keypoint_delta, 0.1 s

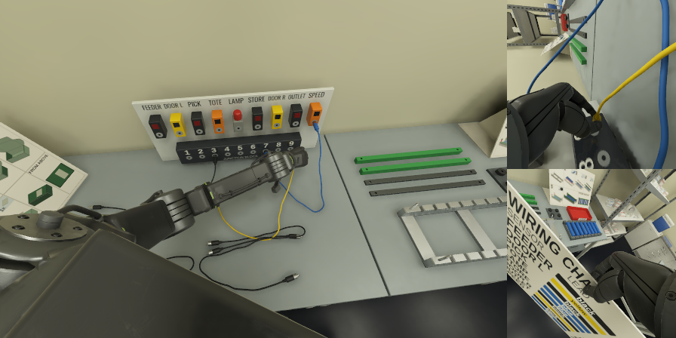R 758 261 -138, -16 98 -10, 80 19 56, 0, tips 12 34 104, 17 44 105, 4 43 104, -11 41 102, -23 41 92. L 139 625 492, -8 67 73, -99 0 -12, 3, tips 13 -27 104, 13 -47 105, 5 -38 53, -9 -36 47, -18 -35 42. Base. Head 23 54. Camera 1533, 0 81 58, 100 0 0

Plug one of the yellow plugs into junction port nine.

R500499500t500530483i499480489m500494496r502495497l500500500 L500500500504500501495500500t502487496i502512495m500500500r500500500l500500500 B500500500
